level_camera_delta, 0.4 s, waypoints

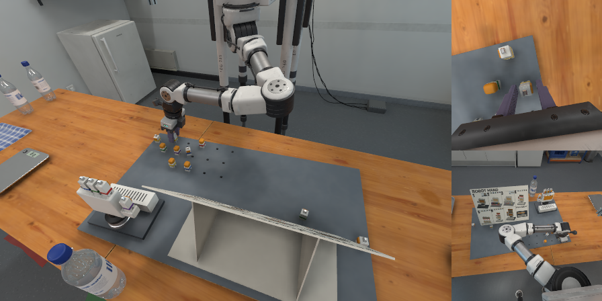R -265 553 675, -23 97 8, 33 0 94, 38. Base. Camera 591, -5 70 72, 100 8 0

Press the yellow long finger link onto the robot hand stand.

R500500500500500500462 B500500500
